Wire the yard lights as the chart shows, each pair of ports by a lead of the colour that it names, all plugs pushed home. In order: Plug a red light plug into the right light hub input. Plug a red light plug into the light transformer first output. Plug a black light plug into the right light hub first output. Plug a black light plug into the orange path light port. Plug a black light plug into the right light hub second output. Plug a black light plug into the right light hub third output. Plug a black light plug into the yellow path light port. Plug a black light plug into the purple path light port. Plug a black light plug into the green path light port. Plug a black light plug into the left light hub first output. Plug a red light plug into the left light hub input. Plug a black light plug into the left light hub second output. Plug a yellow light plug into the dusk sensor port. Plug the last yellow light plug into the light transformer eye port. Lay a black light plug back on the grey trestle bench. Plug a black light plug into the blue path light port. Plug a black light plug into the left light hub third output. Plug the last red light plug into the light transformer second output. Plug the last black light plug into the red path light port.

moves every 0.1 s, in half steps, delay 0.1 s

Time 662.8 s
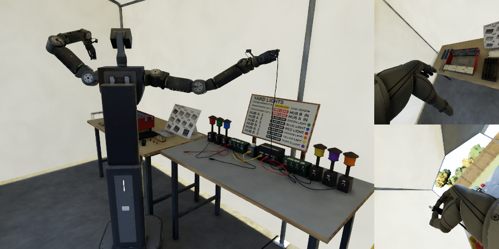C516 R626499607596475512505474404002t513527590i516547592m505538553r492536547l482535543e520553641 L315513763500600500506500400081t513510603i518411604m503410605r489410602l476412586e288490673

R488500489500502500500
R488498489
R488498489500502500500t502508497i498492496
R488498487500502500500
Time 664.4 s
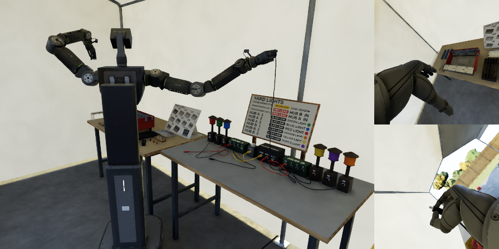C516 R621500600597476508501474403002t512527590i515547592m505538553r492536547l482535543e518556637 L315513763500600500506500400081t513510603i518411604m503410605r489410602l476412586e288490673

R488500489500502500500
R490500488500502500500
R490500488500502500500
R488498489500502500500
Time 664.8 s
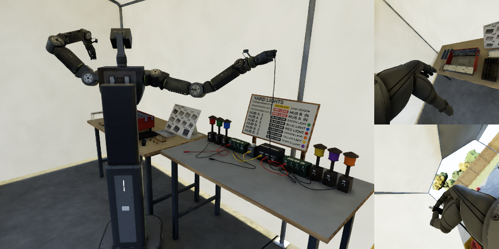C516 R620500598597476506500474403002t512527590i515547592m505538553r492536547l482535543e517557636 L315513763500600500506500400081t513510603i518411604m503410605r489410602l476412586e288490673

R488498487500504500500
R488498487t503509496i502491494
R488500487
R488500487500502500500
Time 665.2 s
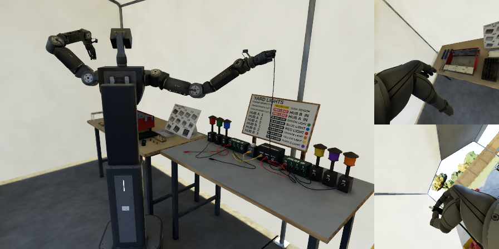C516 R618500596597476505498474403002t513527590i515547592m505538553r492536547l482535543e517557635 L315513763500600500506500400081t513510603i518411604m503410605r489410602l476412586e288490673

R488500489
R488498489500502500500
R488498489500502500500
R488498489500504500500
